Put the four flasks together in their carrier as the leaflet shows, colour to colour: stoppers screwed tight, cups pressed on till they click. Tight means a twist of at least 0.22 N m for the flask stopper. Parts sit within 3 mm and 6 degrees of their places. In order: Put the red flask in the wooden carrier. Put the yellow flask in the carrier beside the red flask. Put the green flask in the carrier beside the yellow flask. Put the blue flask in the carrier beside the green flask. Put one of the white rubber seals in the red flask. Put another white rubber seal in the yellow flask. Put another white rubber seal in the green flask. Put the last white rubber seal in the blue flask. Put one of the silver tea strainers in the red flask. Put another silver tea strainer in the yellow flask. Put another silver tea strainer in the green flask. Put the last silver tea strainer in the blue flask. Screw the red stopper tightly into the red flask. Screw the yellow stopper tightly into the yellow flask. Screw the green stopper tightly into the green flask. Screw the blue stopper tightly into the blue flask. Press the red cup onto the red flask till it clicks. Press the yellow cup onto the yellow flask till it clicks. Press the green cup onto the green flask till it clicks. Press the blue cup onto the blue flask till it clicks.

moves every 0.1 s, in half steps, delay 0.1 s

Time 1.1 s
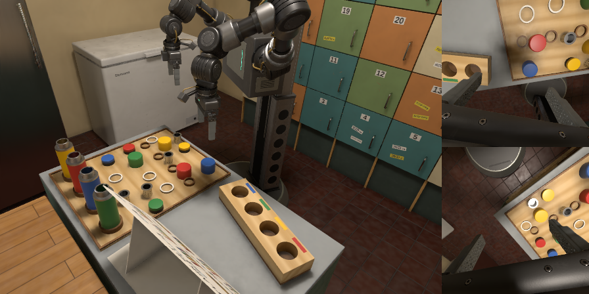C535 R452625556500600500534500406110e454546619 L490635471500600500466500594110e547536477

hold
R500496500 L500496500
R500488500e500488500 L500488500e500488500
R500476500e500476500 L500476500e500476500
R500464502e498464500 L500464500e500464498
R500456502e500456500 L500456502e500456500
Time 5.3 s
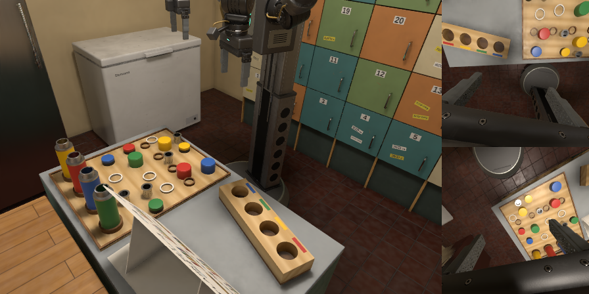C535 R463575543500600500547500412110e456496605 L514585464500600500453500588110e569486479

B494500559
L502498500 B494500564
R502498502 B494500568
B494500572
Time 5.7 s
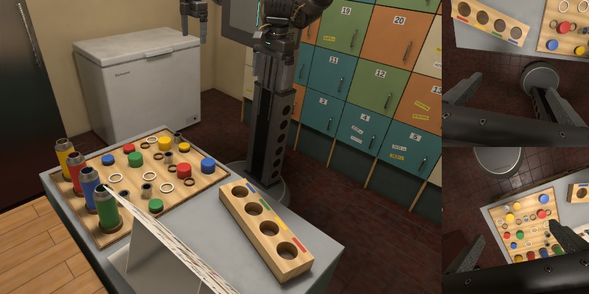C535 R481575528500600500563500423110e463496586 L546585461500600500437500577110e601486488

L502500502 B493500576
B493499580
B493499582
L502498502 B493499584
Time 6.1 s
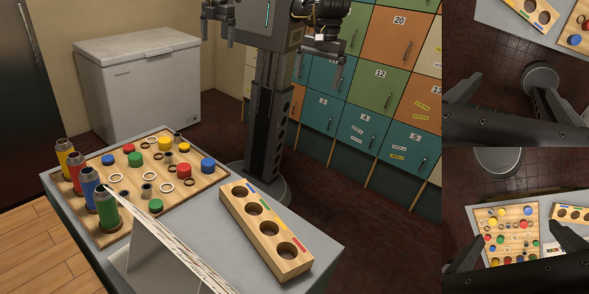C535 R501575517500600500577500436110e470496572 L577585463500600500423500564110e623487498

R502500502 B492499585
B492499587
B492499589
R500498502 B492499589
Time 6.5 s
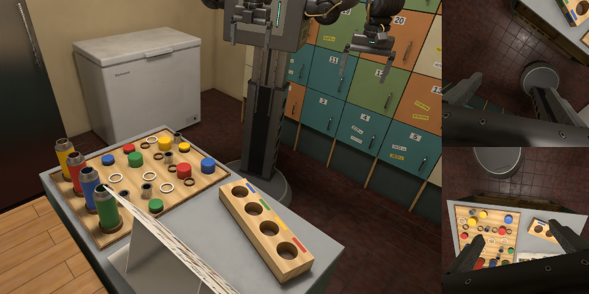C535 R533575509500600500592500460110e491496551 L621585478500600500408500540110e659487528

B492499590
B492499589
B492499589
B492499588
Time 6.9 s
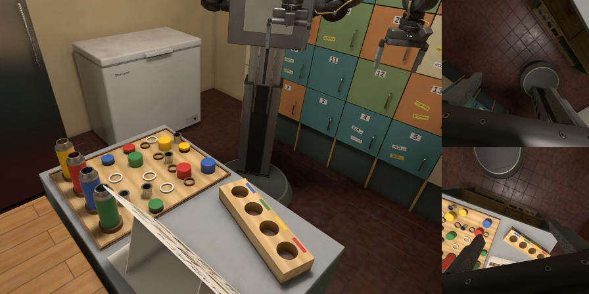C535 R564575509500600500599500485110e512496539 L657585502500600500401500515110e680487560

B493499587
B493499585
B493499583
B493499579
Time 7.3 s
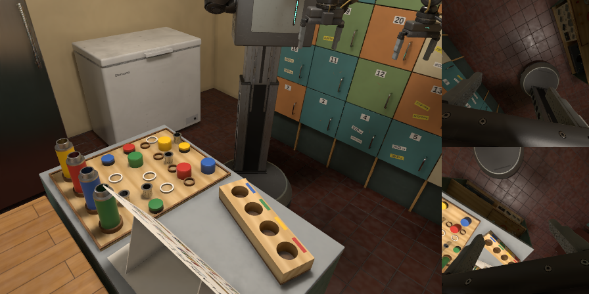C535 R592575517500600500600500510110e534496533 L684585534500600500401500490110e692487595

B493499577
B493499574
B494499571
B494499566
